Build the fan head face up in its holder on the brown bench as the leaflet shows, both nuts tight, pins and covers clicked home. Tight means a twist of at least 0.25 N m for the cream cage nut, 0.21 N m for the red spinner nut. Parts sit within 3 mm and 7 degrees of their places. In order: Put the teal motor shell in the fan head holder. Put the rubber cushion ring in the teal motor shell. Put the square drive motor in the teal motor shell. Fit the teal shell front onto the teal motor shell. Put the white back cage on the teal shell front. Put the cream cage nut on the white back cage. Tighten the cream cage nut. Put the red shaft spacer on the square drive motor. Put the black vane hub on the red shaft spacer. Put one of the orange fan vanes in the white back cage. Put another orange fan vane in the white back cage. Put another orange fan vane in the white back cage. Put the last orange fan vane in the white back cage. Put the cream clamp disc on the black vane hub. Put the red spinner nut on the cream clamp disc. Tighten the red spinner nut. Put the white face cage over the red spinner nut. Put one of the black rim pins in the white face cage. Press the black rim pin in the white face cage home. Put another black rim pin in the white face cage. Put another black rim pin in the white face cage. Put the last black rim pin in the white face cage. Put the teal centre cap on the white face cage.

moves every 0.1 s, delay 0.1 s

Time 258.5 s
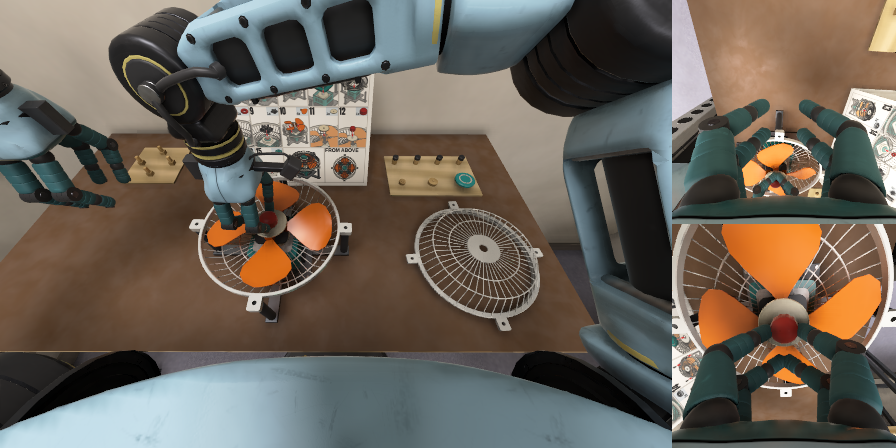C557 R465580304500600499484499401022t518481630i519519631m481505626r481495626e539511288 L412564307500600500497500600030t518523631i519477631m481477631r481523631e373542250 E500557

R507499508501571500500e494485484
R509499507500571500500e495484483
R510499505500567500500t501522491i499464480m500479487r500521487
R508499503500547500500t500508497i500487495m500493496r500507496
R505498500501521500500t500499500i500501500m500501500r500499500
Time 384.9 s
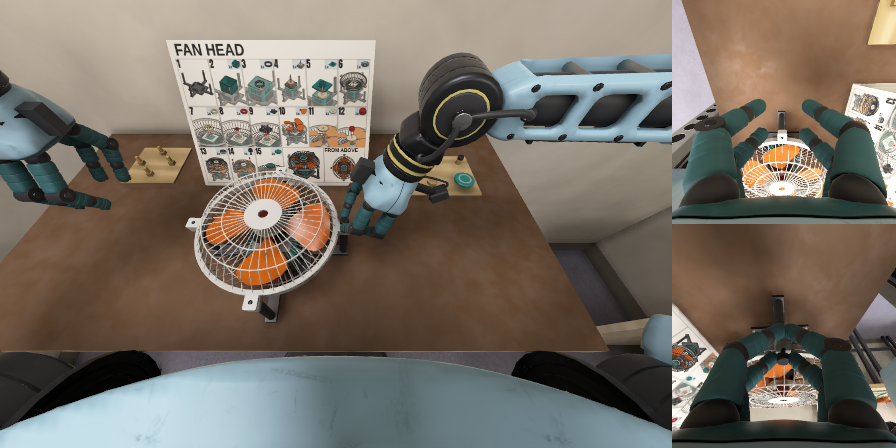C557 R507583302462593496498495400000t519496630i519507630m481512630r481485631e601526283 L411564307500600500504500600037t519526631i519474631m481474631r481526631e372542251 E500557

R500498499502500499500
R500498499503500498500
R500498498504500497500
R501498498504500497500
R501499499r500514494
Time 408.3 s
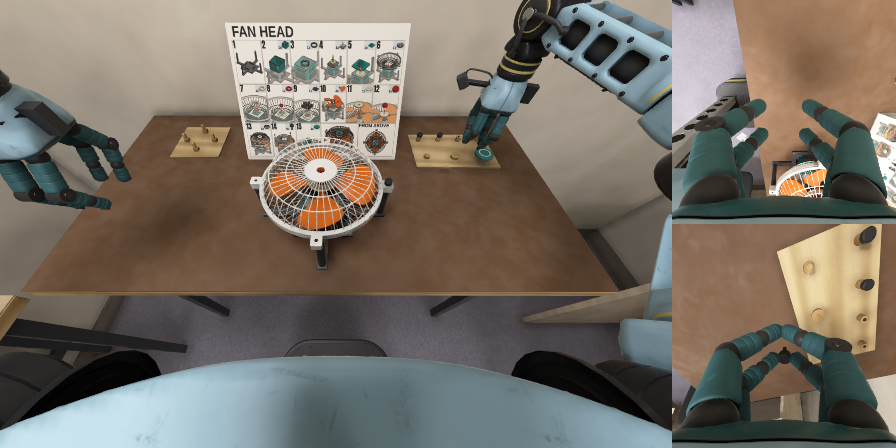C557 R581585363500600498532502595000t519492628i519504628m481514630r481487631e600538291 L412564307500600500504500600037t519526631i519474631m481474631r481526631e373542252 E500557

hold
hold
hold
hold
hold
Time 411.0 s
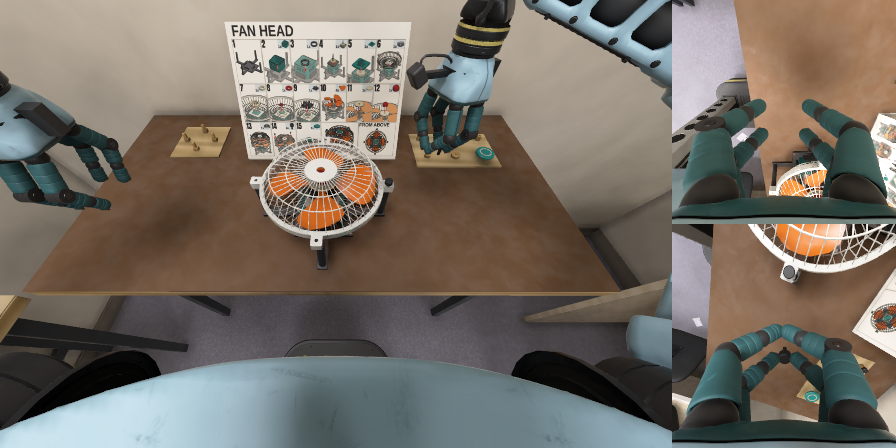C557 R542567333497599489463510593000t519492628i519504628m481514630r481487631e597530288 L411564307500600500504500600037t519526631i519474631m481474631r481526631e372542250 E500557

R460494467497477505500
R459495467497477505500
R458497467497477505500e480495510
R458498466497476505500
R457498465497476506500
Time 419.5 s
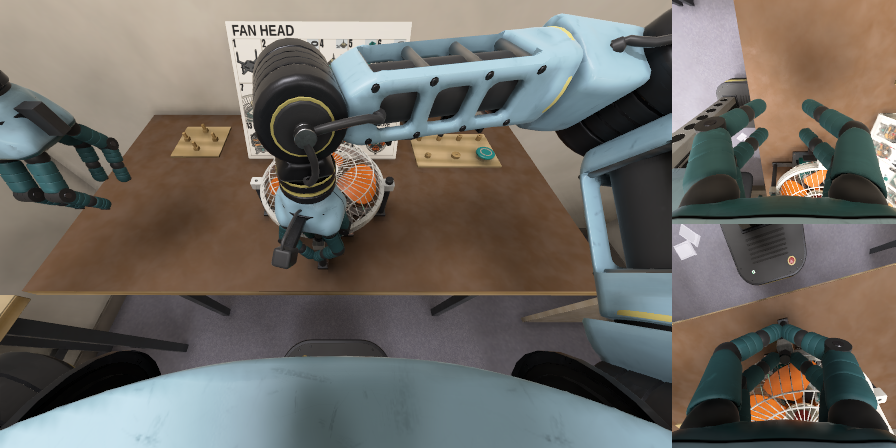C557 R491581291499600498403500525000t519492628i519504628m481514631r481488630e567528300 L412564307500600500504500600037t519526631i519474631m481474631r481526631e373542250 E500557

R501489498502500499500t500491503i500513504m500504501r500495501
R501488498t500497502i500505503m500501501r500498501
R501489499502500500500t500506499i500491498m500490497r500510497
R501492499t500516493i500476489m500476489r500524489
Rt500504500i500496500m500495500r500504500
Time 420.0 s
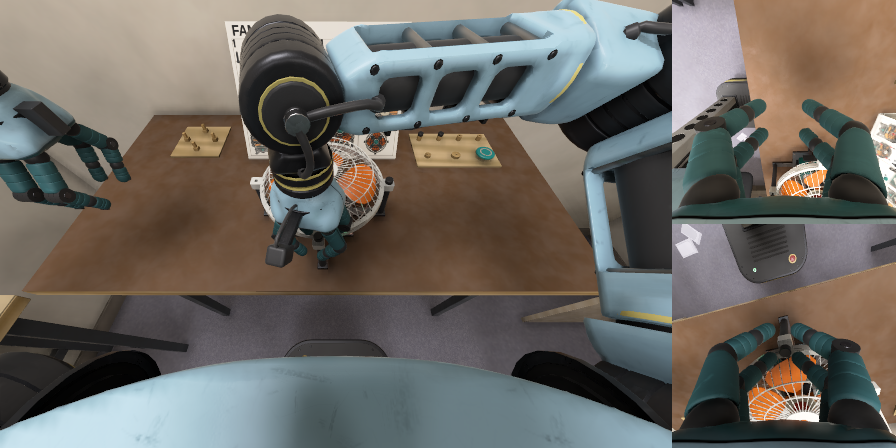C557 R491577291500600499403500525012t519485631i519513631m481515631r481485631e566526300 L412564307500600500504500600037t519526631i519474631m481474631r481526631e372542250 E500557

R501499499t500500502i500501503m500501503r500499503
R501502499t500499503i500503504m500502503r500498503e500498499
R501505499t500503501i500499502m500498502r500501502
R501507499t500504500i500497500m500496500r500504500
R501508499t500505500i500497500m500496500r500504500
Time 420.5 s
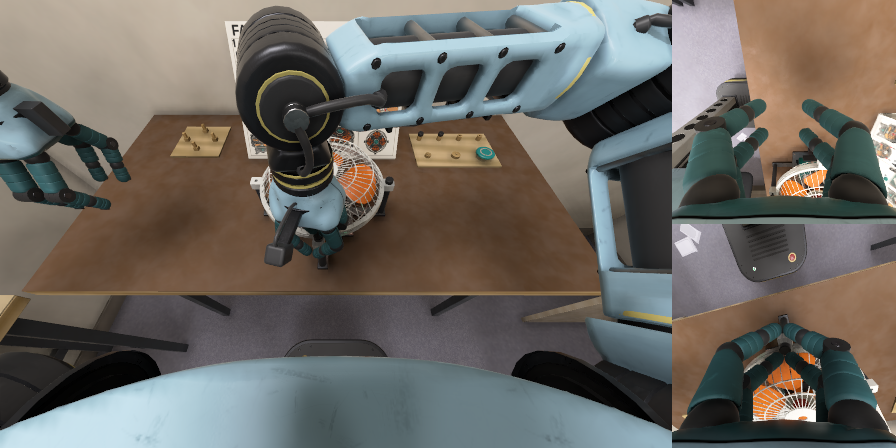C557 R491577291500600500403500525000t519491631i519507631m481508631r481492631e567525299 L412564307500600500504500600037t519526631i519474631m481474631r481526631e372542250 E500557

R501509499t500511494i500483491m500483491r500517491
R501509499t500518490i500472483m500473483r500527483
R502511499t500513493i500478488m500478488r500521488
R502512499t500508496i500485492m500484492r500514492
R502511499t500504498i500492496m500492496r500506497
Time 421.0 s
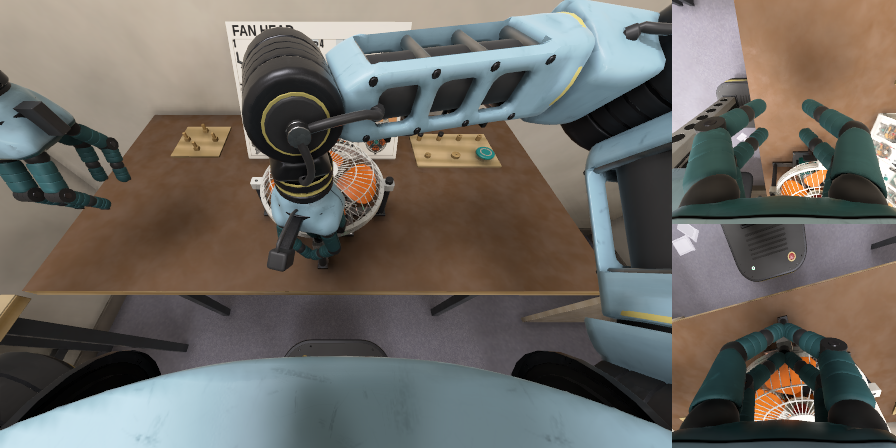C557 R490579291500600501403500525000t519495630i519505631m481507631r481494631e567526300 L412564307500600500504500600037t519526631i519474631m481474631r481526631e373542251 E500557

R502507499t500503499m500492497
R501499499t500504499i500492496m500490496r500504499
R501492499t500505498i500491496
R501486499t500500499i500498498m500495497r500498501
R501483499t500490500i500510500m500507499r500487502
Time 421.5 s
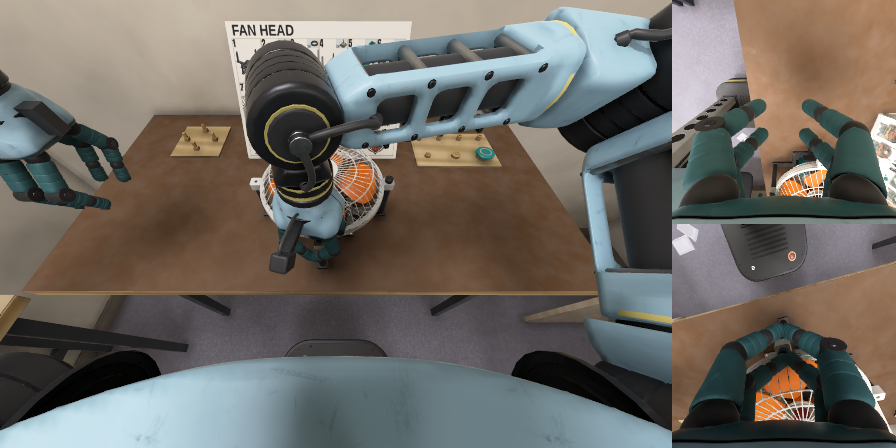C557 R490581291500600500403500525000t519494630i519504631m481507631r481498628e566527300 L412564307500600500504500600037t519526631i519474631m481474631r481526631e372542250 E500557

R501487499t500484500i500518500m500514499r500480502
Rt500485501i500517501m500515500r500482502
Rr500488501
hold
Rm500502500
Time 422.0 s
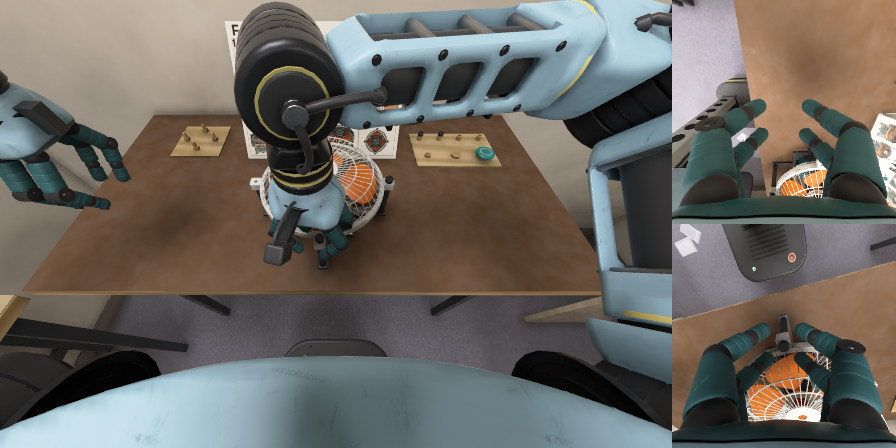C557 R490576291500600500403500525027t519478631i519521631m481521631r481479631e566525299 L412564307500600500504500600037t519526631i519474631m481474631r481526631e372542250 E500557

hold
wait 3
R510489504500503500500
R519479510500507500500
R534473518500511500500e533493490
R544475524500514500500e541495487
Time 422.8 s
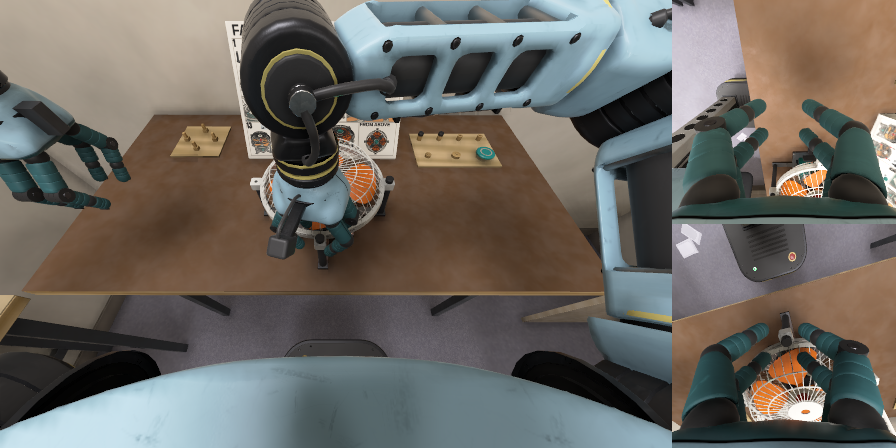C557 R493573292500600500404500528030t519477631i519523631m481523631r481477631e569525298 L412564307500600500504500600037t519526631i519474631m481474631r481526631e373542250 E500557

R552479528500517500500e546499485
R554483530500519500500e546503483
R556486531500521499500e543505482
R556488531500521499500e540507481
R557490531500521499500e537507480
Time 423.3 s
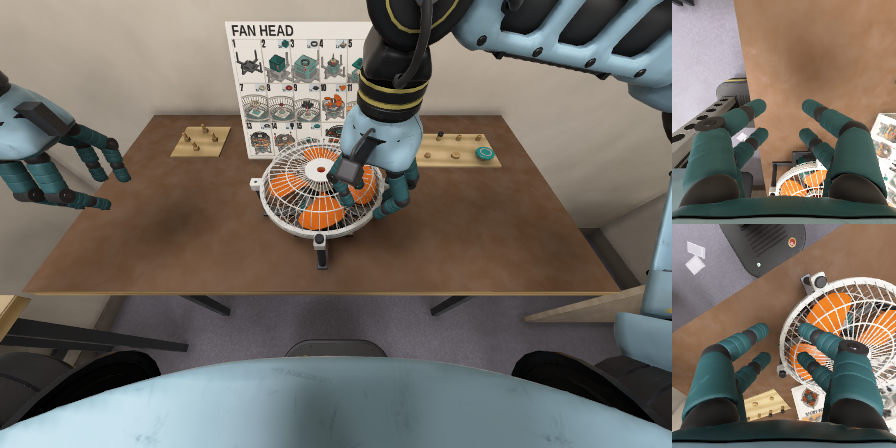C557 R513565304499600500413499550030t519477631i519523631m481523631r481477631e588525292 L411564307500600500504500600037t519526631i519474631m481474631r481526631e372542250 E500557

R557492531500521499500
R558494531500520499500
R556497531501518499500
R551501528501515499500
R544505524501512499500
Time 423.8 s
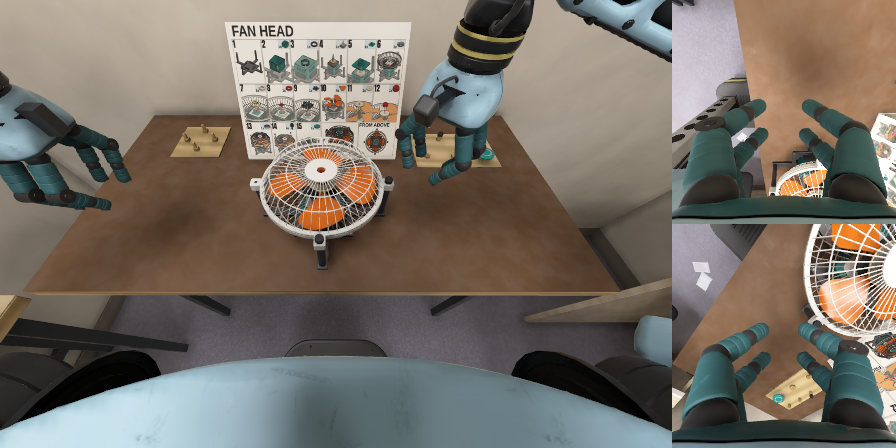C557 R537561317499600499432499573030t519477631i519523631m481523631r481477631e602529283 L411564307500600500504500600037t519526631i519474631m481474631r481526631e372542250 E500557

R529505516500508499500
hold
hold
hold
hold
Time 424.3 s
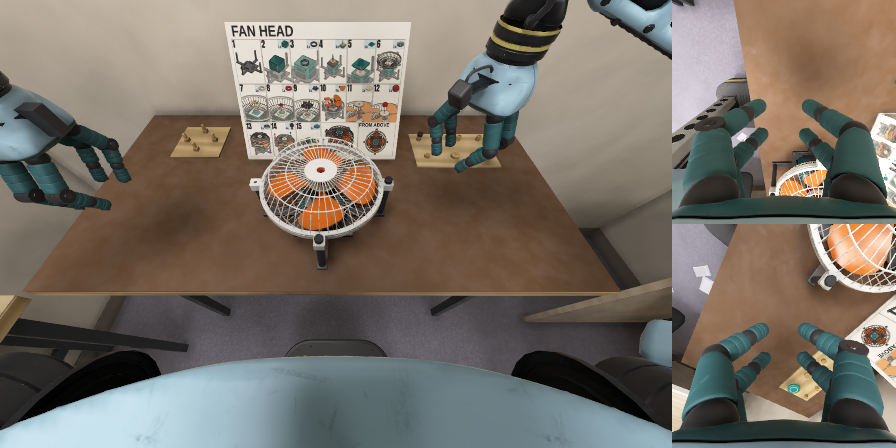C557 R548563324499600499440500580030t519477631i519523631m481523631r481477631e606532280 L411564307500600500504500600037t519526631i519474631m481474631r481526631e372542250 E500557

hold
R501500499
B503501500
B513506500
B526512500
B539517500
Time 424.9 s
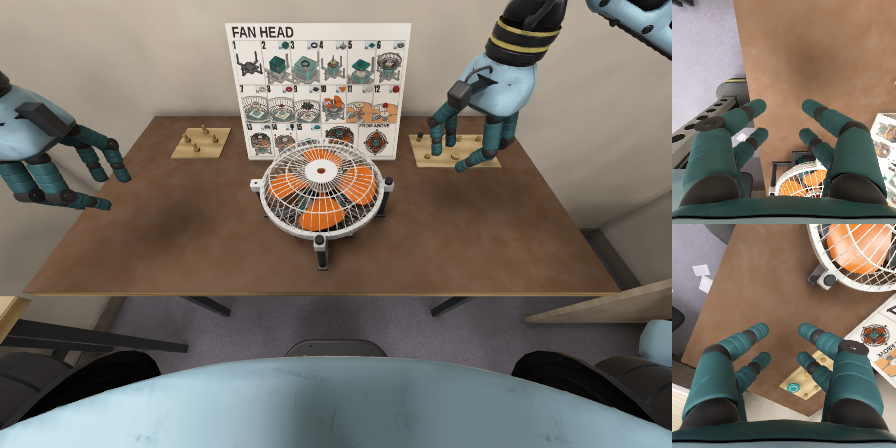C557 R548563324499600500440500580030t519477631i519523631m481523631r481477631e606532281 L411564307500600500504500600037t519526631i519474631m481474631r481526631e371542252 E500557

B548520500
B551522500
B549522500
B543519500
B532514501
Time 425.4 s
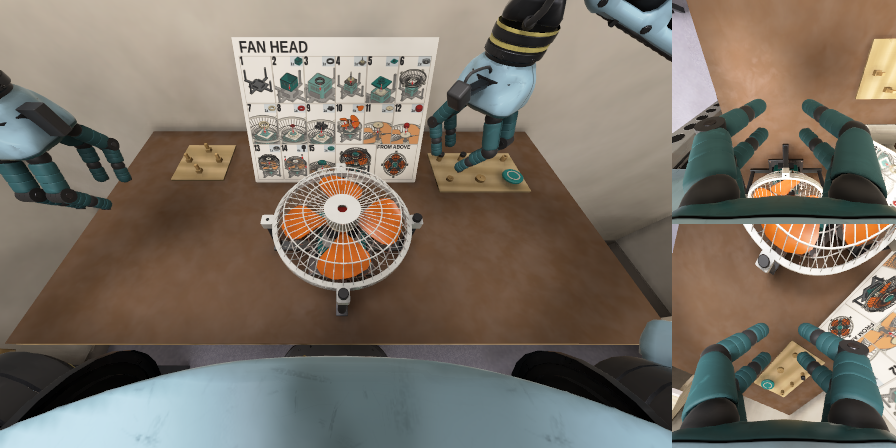C557 R548563324500600499440500580030t519477631i519523631m481523631r481477631e606532279 L411565307500600499504501600037t519526631i519474631m481474631r481526631e372542249 E500557

B518508501
hold
R503498495501500500500
hold
hold
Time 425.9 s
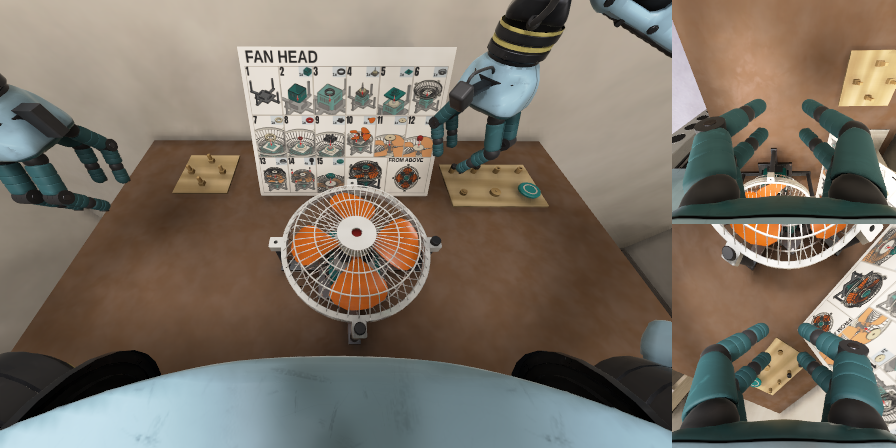C557 R549563323500600500440500580030t519477631i519523631m481523631r481477631e607532279 L412564306500600500504500600037t519526631i519474631m481474631r481526631e372542250 E500557

hold
hold
hold
hold
R511503508500503500500
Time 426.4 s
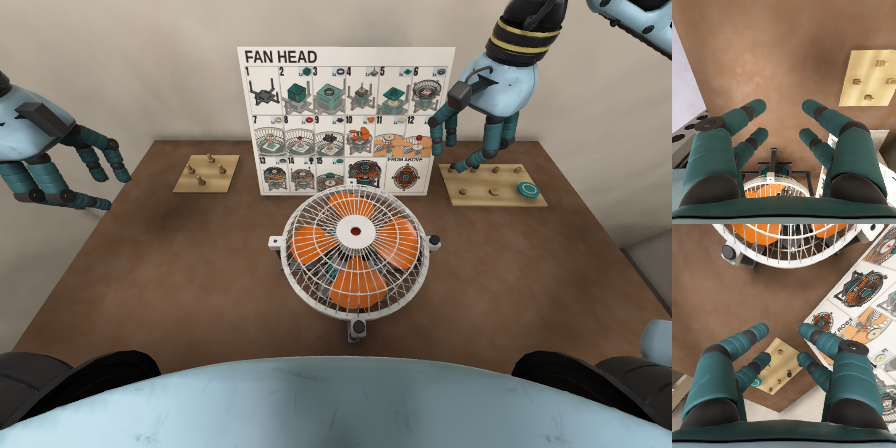C557 R548563324500600500440500580030t519477631i519523631m481523631r481477631e607532280 L411564307500600500504500600037t519526631i519474631m481474631r481526631e372542250 E500557

R521507520500506500500
R533513532500511500500
R540516538500515500500
R544519541501518500500
R545520542501520500500
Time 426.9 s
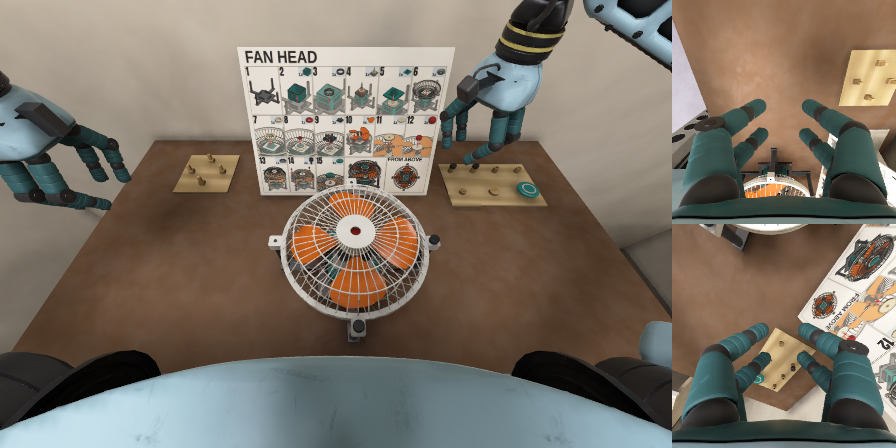C557 R557566333500600499449500586030t519477631i519523631m481523631r481477631e608534280 L411564307500600500504500600037t519526631i519474631m481474631r481526631e372542250 E500557

R545523541501522499500
R544526541501522499500
R543530540501522499500
R540534538501521499500
R536540533502519499500
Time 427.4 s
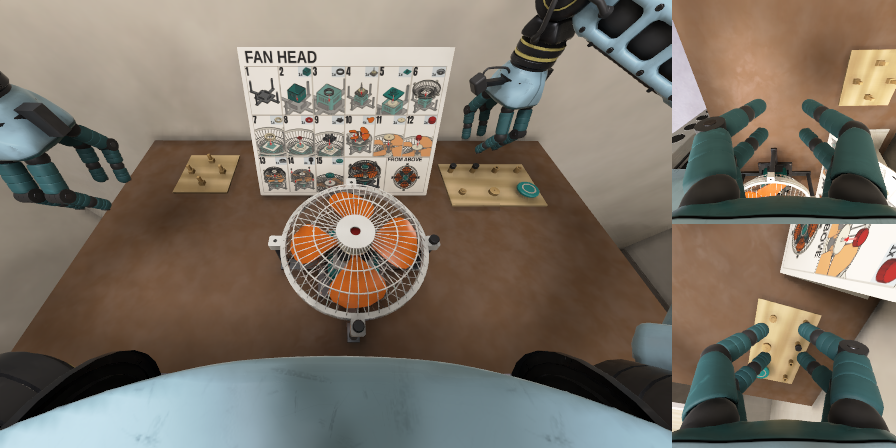C557 R574575348499600499474501597030t519477631i519523631m481523631r481477631e606539282 L411564307500600500504500600037t519526631i519474631m481474631r481526631e372542250 E500557

R530545528502517499500
R521544519502513499500e495512506
R512538510501508499500
R505524504501504499500
R502512500
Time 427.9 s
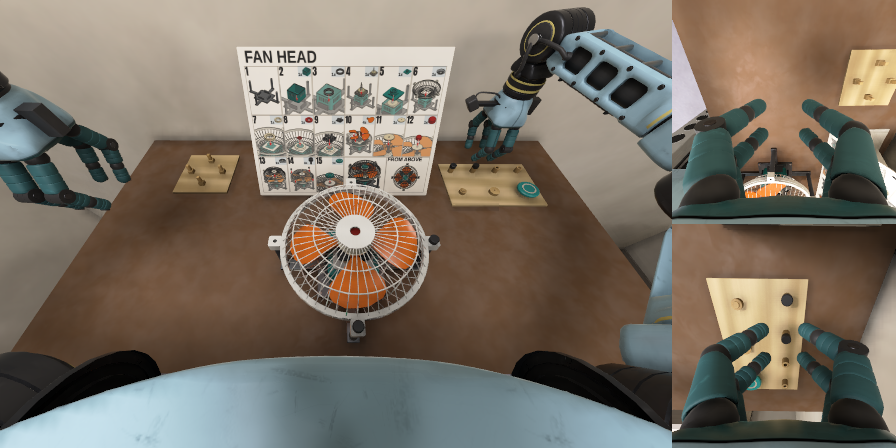C557 R587594361499600499500501600030t519477631i519523631m481523631r481477631e603544286 L411564307500600500504500600037t519526631i519474631m481474631r481526631e372542250 E500557

hold
R500500499
hold
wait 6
R499499499
hold
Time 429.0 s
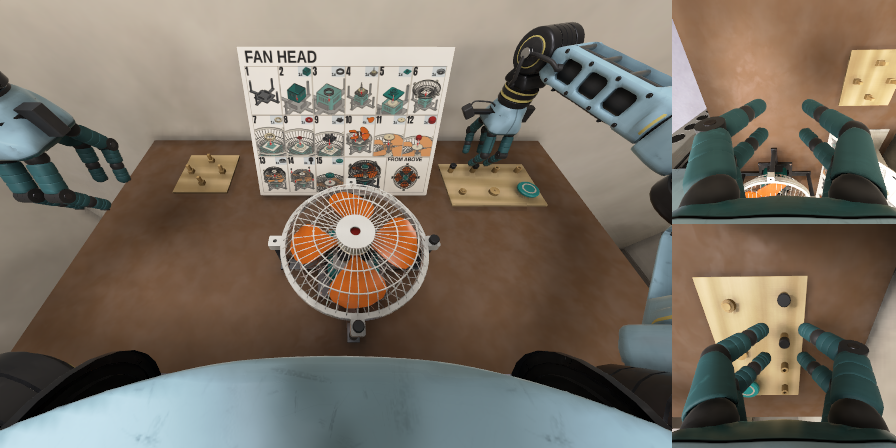C557 R588597362500600500502500600030t519477631i519523631m481523631r481477631e603545286 L411564307500600500504500600037t519526631i519474631m481474631r481526631e372542250 E500557

hold
hold
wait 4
R500508499
R500515499501500500500
R500520499
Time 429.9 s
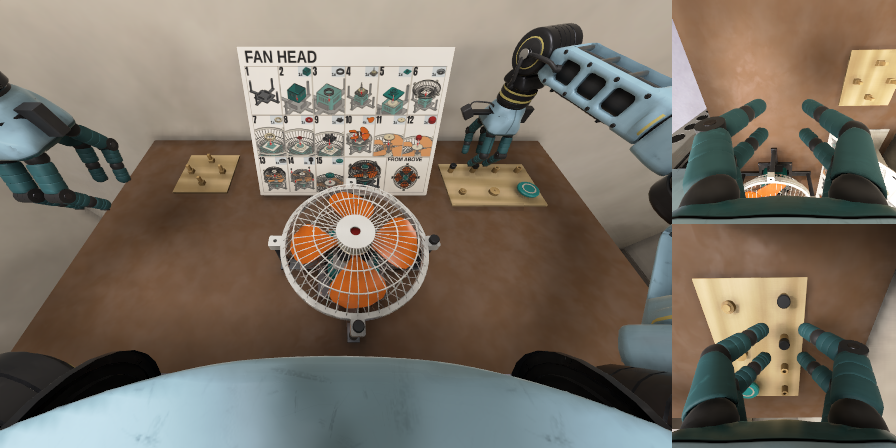C557 R588598362500600500502500600030t519477631i519523631m481523631r481477631e603545287 L411564307500600500504500600037t519526631i519474631m481474631r481526631e372542250 E500557

R500519499t500506500i500493500m500494500r500506500
R500514498t500512500i500488500m500488500r500512500
R500508499t500507500i500493500m500493500r500507500
Rt500504499i500493498m500493498r500507498
R500501499t500504500i500496500m500499500r500501500
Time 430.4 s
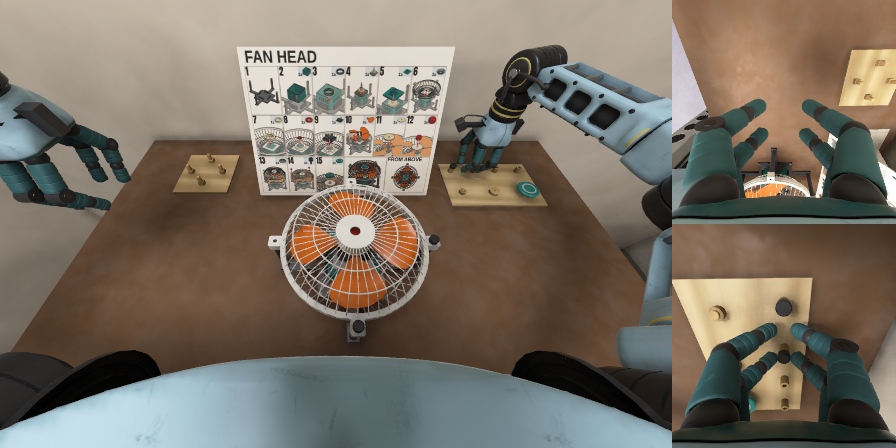C557 R588605362500600501502499600013t519486631i519514631m481515631r481485631e604548286 L411564307500600500504500600037t519526631i519474631m481474631r481526631e372542250 E500557

Rt500505499i500493498m500494498r500507498
R500499499t500508497i500489496m500488496r500512496
R500498499t500509496i500486493m500483493r500517493
R500497499t500504498i500493496m500488495r500512495
R500494499t500504498i500493496m500486494r500514494
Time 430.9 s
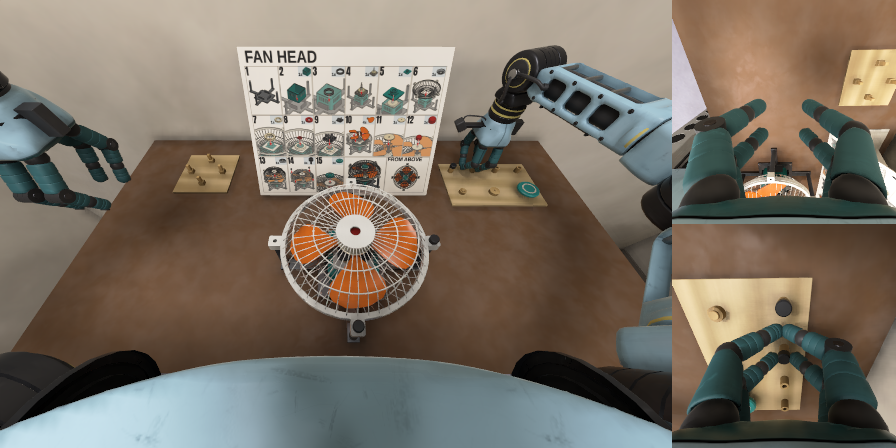C557 R588605362500600501502499600000t519493629i519505628m481513631r481486631e604548286 L411564307500600500504500600037t519526631i519474631m481474631r481526631e372542250 E500557

R500491499m500485493r500515493
R500489499i500492496r500516493
R500487499
R500483499
R500481499
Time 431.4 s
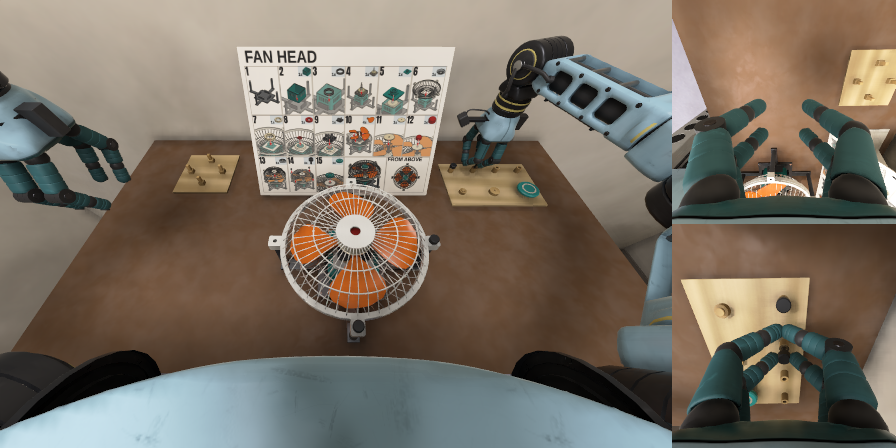C557 R588601362500600501502499600000t519493629i519505628m481513630r481487631e604547286 L411564307500600500504500600037t519526631i519474631m481474631r481526631e372542250 E500557

R500485499
hold
hold
hold
hold
hold
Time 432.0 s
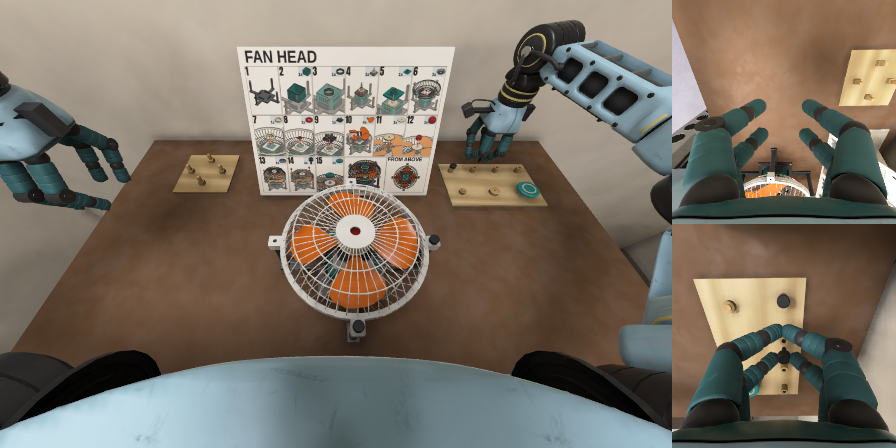C557 R588596362500600501502499600000t519493629i519505628m481513630r481487631e604545286 L411564307500600500504500600037t519526631i519474631m481474631r481526631e372542250 E500557

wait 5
R495485495500500501500
R488471491
R476458485500500502500
R466456479500500502500
R457458474500500503500
R452462471499500503500
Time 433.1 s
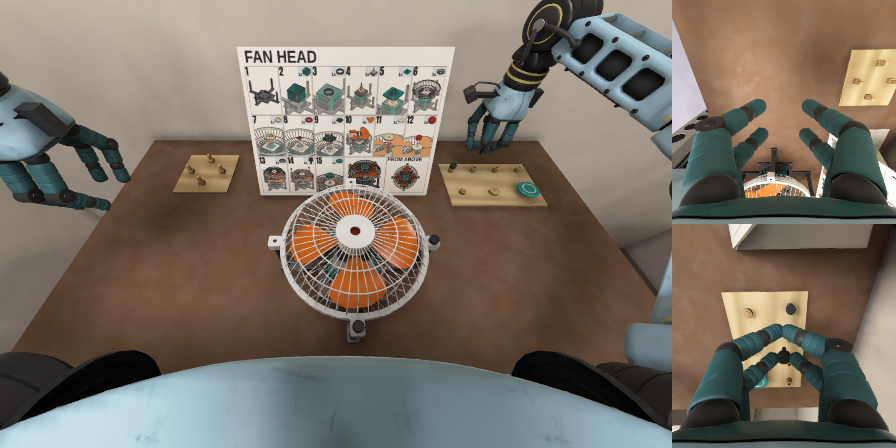C557 R581585358498600501502499600000t519493629i519505628m481513630r481487631e604541285 L411564307500600500504500600037t519526631i519474631m481474631r481526631e372542250 E500557

R448467469499500504500
R446472468499500504500e496487500
R445475467499500504500
R445478467499500504500
R444480466499500505500
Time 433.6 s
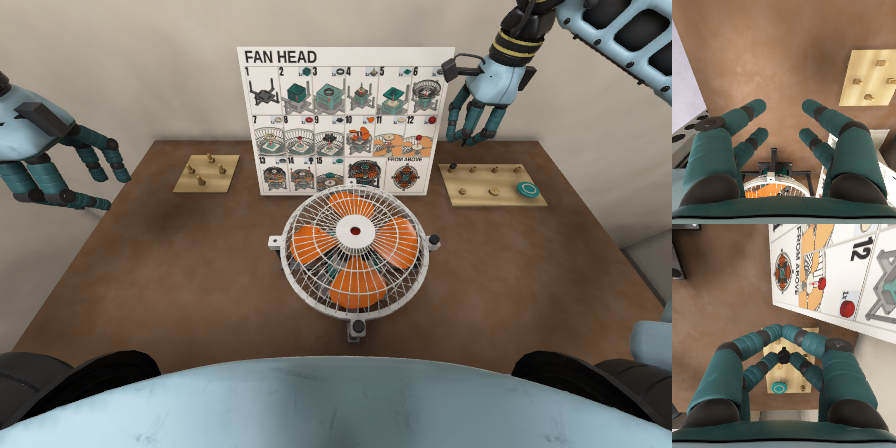C557 R559571346494600501502499600000t519493629i519505628m481513630r481487631e604536284 L411564307500600500504500600037t519526631i519474631m481474631r481526631e372542250 E500557

R443482466499500505500
R442484466499500505500
R442486465499500505500e483487509
R442488465499500505500
R442489465500501505500
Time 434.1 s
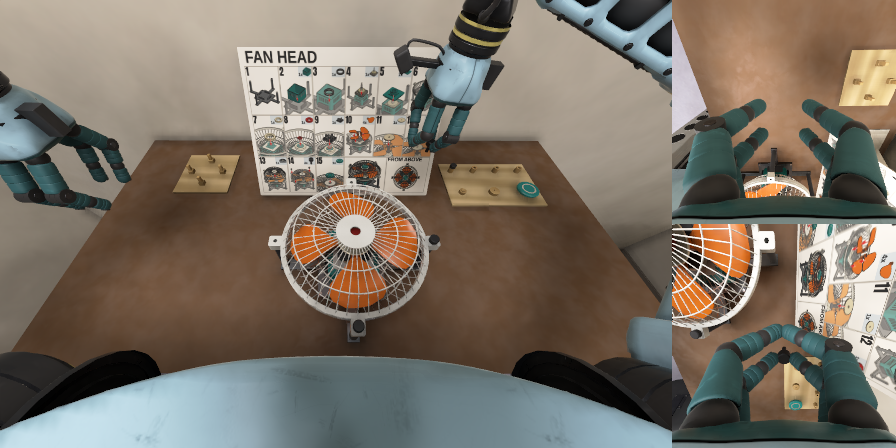C557 R537565334489599501502499600000t519493629i519505628m481513630r481487631e599531287 L411564307500600500504500600037t519526631i519474631m481474631r481526631e372542250 E500557

R441491465500501505500
R441493465500500505500
R441495464499500505500
R441497464499500505500
R441500465499500505500e464488511
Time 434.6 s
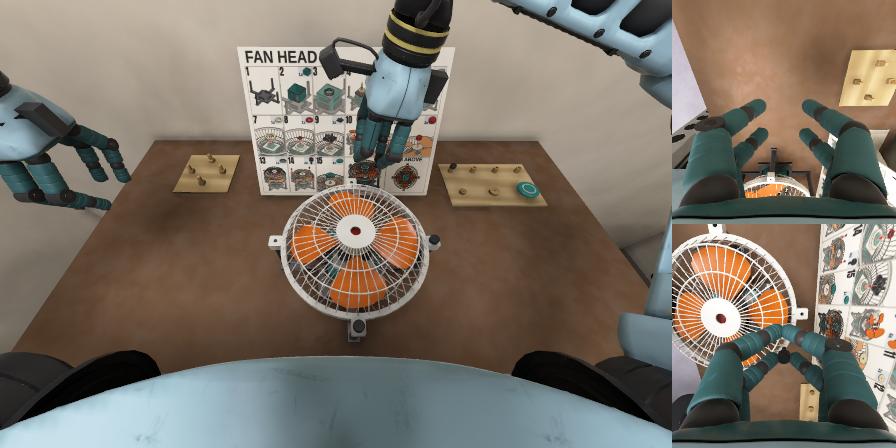C557 R512561320484599502502499600000t519493629i519505628m481513630r481487631e588526292 L411564307500600500504500600037t519526631i519474631m481474631r481526631e372542250 E500557

R441503465500500505500
R442507465500500505500
R443513465500500505500
R448523468
R454532471499500504500
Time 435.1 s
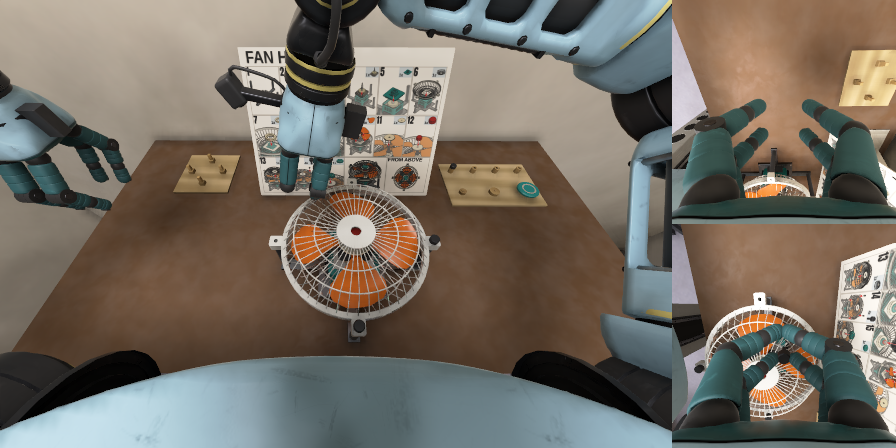C557 R487562306478598502503499600000t519493629i519505628m481513630r481487631e572522297 L412564307500600500504500600037t519526631i519474631m481474631r481526631e372542250 E500557

R466536479
R479534485500500503500
R490524492
hold
hold
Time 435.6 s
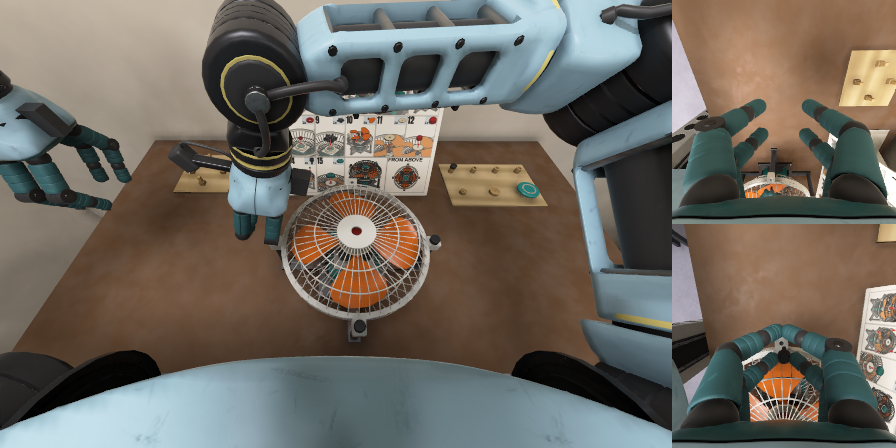C557 R471575296475597501503500600000t519493629i519505628m481513630r481487631e561525299 L412564307500600500504500600037t519526631i519474631m481474631r481526631e373542250 E500557

hold
hold
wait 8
R501501498500499501500
R501503497499499502500
R501504497
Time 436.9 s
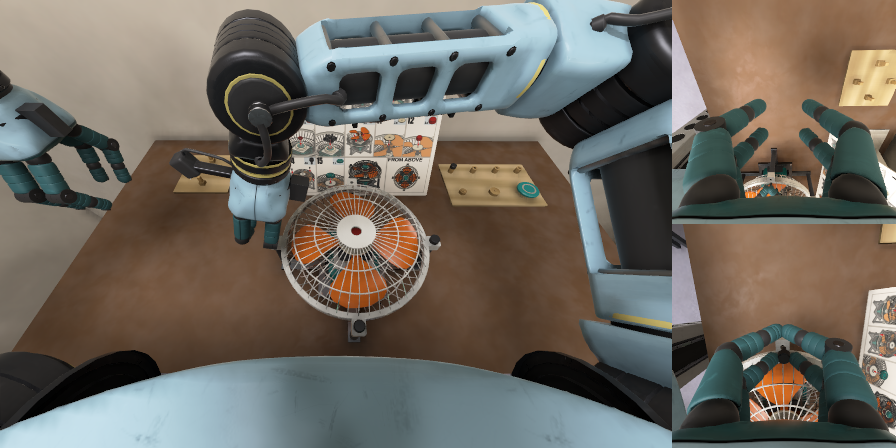C557 R470577296474597501503500600000t519493629i519505628m481513630r481487631e561525300 L412564307500600500504500600037t519526631i519474631m481474631r481526631e372542250 E500557

R502504498
R503504499
R503503499e501498499
R502502499501500497500
R500501499501500495500
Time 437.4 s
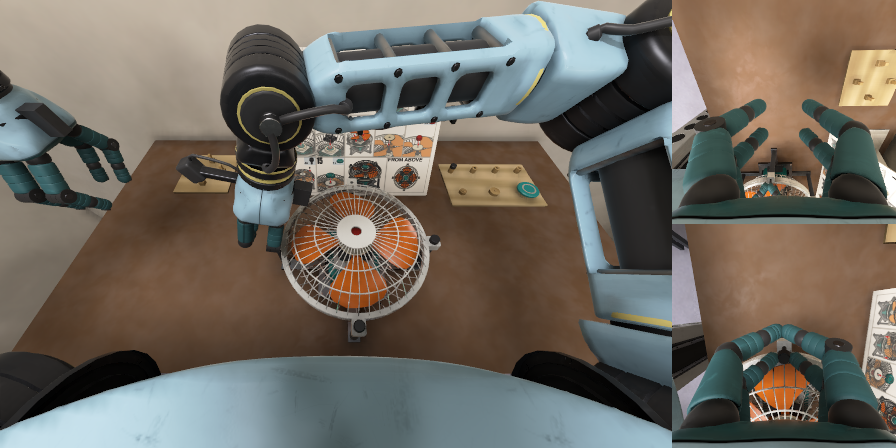C557 R471578296473596500502501600000t519493629i519505628m481513630r481487631e562526300 L412564307500600500504500600037t519526631i519474631m481474631r481526631e372542250 E500557

R498502498500500491500
R497502499500500489500
R497502499500500489500
R497501499500500491500
hold
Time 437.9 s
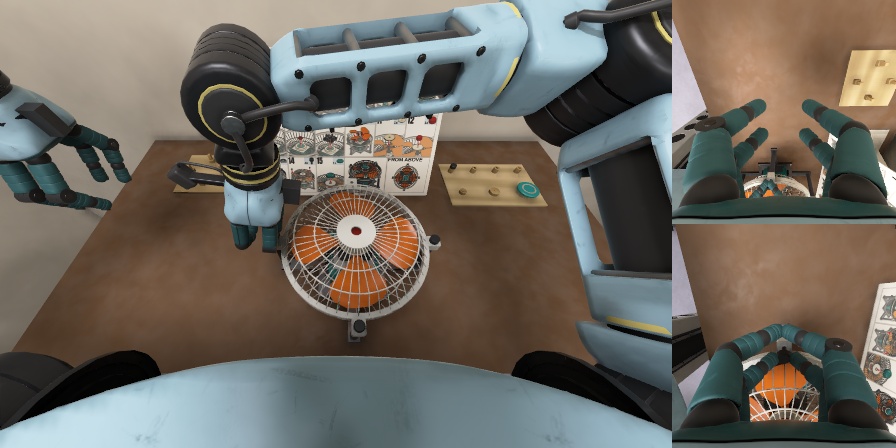C557 R470579296485599500502500600000t519493629i519505628m481513630r481487631e555524299 L412564307500600500504500600037t519526631i519474631m481474631r481526631e373542250 E500557

hold
hold
hold
hold
hold
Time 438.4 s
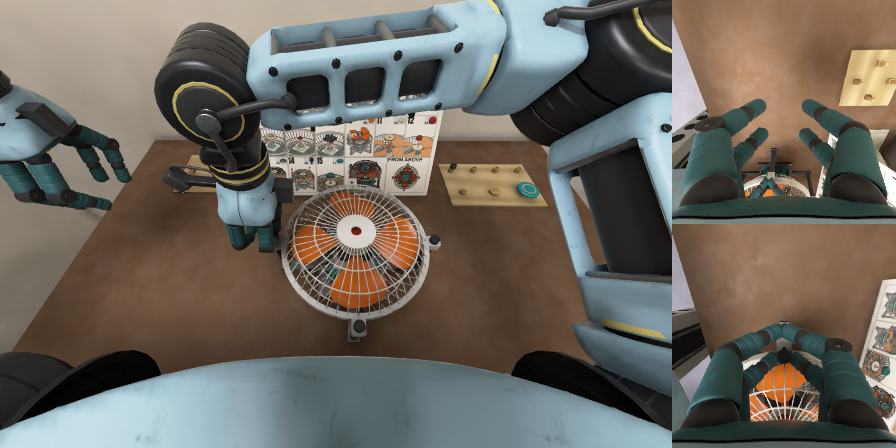C557 R469580296489599500502500600000t519493629i519505628m481513630r481487631e552523299 L412564307500600500504500600037t519526631i519474631m481474631r481526631e372542250 E500557

hold
R500500499500500497500
R499501499500500494500
R499503499500500494500
R499505499
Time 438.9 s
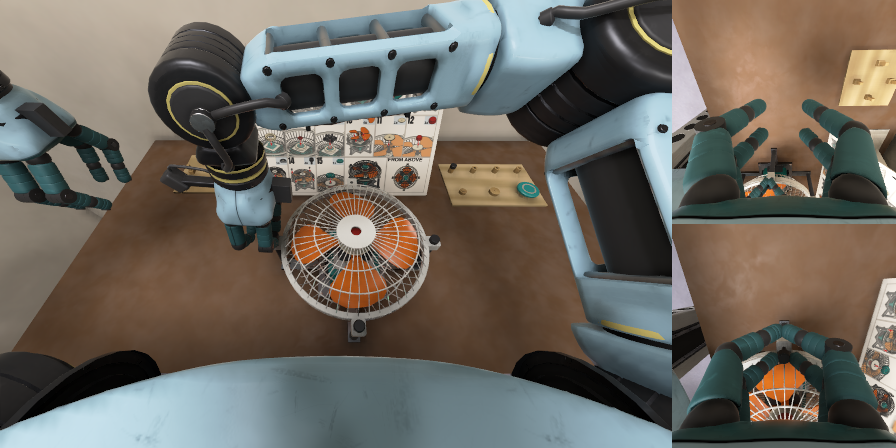C557 R469580296491600500502500600000t519493629i519505628m481513630r481487631e550523299 L412564307500600500504500600037t519526631i519474631m481474631r481526631e372542250 E500557

R501505499m500485494
R501505499
R501504499
hold
hold
